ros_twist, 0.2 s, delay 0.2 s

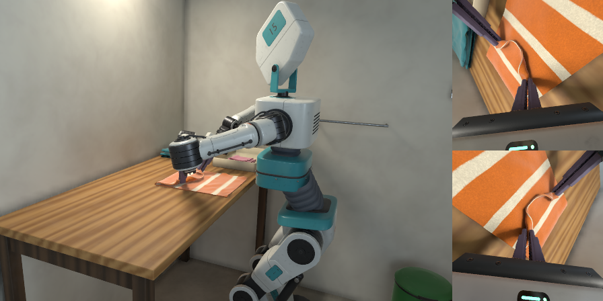R 455 -84 833, 35 49 -80, 67 46 58, 7. L 454 99 830, 35 -49 -80, -67 47 -58, 4. Base. Camera -223 1320 1290, 36 -91 -23, -93 -37 4

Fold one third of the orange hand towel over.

right_twist: {linear: {x: 0.012, y: 0.012, z: 0.011}, angular: {x: 0.00, y: 0.00, z: 0.00}}
right_gripper: {position: 0.036}
left_twist: {linear: {x: 0.011, y: -0.007, z: 0.011}, angular: {x: 0.00, y: 0.00, z: 0.00}}
left_gripper: {position: 0.036}
cmd_vel: {linear: {x: 0.000, y: 0.000}, angular: {z: 0.00}}
